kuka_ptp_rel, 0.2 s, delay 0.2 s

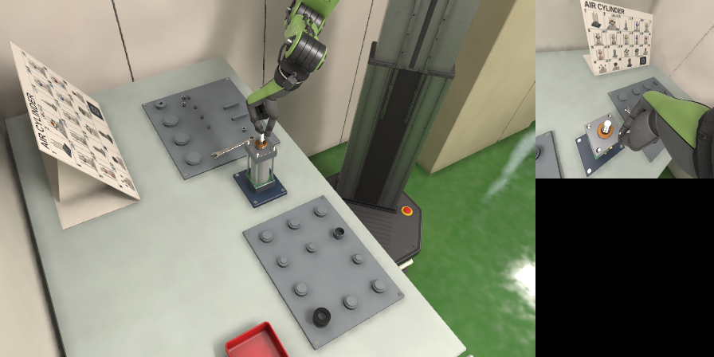R joints -3 27 118 -110 108, 398 -346 160, 26 17 -95, -17 -96 -21, 0, tips 14 41 124, 16 54 126, 6 45 62, -10 43 56. Torso joints 901. Base. Camera 1123 -170 881, -62 -14 -77, -26 97 3

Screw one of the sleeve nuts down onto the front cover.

PTP_REL {A1 0.28, A2 -0.15, A3 -0.22, A4 -0.44, A5 1.40}
